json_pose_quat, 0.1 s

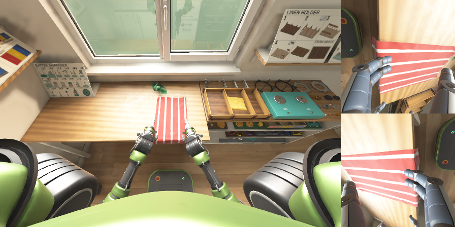R 412 -102 863, 38 14 -91, -92 8 -37, 101, tips 0 -97 133, 12 22 147, -12 21 147. L 418 112 864, 38 -14 -92, 93 6 37, 101, tips 0 97 132, 12 -21 146, -12 -21 147. Base. Head 0 58. Camera 100 0 1636, 53 0 -85, 0 -100 0
{"right": {"position": [0.412, -0.102, 0.863], "rotation": [0.189, -0.672, 0.712, -0.083], "gripper": 0.101, "thumb": [0.000, -0.097, 0.133], "index": [0.012, 0.022, 0.147], "middle": [-0.012, 0.021, 0.147]}, "left": {"position": [0.418, 0.112, 0.864], "rotation": [0.188, 0.679, 0.705, 0.081], "gripper": 0.101, "thumb": [0.000, 0.097, 0.132], "index": [0.012, -0.021, 0.146], "middle": [-0.012, -0.021, 0.147]}, "base": [0.000, 0.000, 0.000], "head": [-0.001, 1.013]}

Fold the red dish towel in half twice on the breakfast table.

{"right": {"position": [0.375, -0.100, 0.843], "rotation": [0.210, -0.666, 0.708, -0.104], "index": [0.012, 0.021, 0.147]}, "left": {"position": [0.380, 0.112, 0.841], "rotation": [0.209, 0.673, 0.702, 0.102], "index": [0.012, -0.022, 0.146], "middle": [-0.012, -0.021, 0.146]}}
